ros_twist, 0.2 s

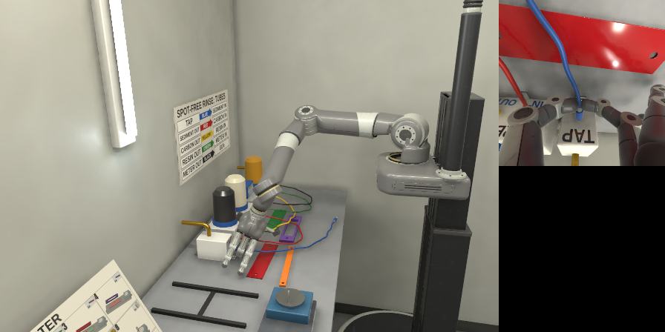R 637 266 830, 39 1 -92, -5 100 -1, 2, tips 0 -17 158, 30 119 162, 0 8 160, -30 115 165. Base. Camera 229 1478 1570, 27 -91 -30, -96 -28 -3

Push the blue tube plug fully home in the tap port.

twist: {linear: {x: 0.022, y: 0.003, z: 0.001}, angular: {x: 0.00, y: 0.00, z: 0.00}}
gripper: {position: 0.000}
thumb: {thumb_x: 0.000, thumb_y: 0.015, thumb_z: -0.010}
index: {index_x: 0.000, index_y: -0.025, index_z: 0.015}
middle: {middle_x: 0.000, middle_y: -0.017, middle_z: -0.011}
ring: {ring_x: 0.000, ring_y: -0.019, ring_z: 0.017}
cmd_vel: {linear: {x: 0.000, y: 0.000}, angular: {z: 0.00}}
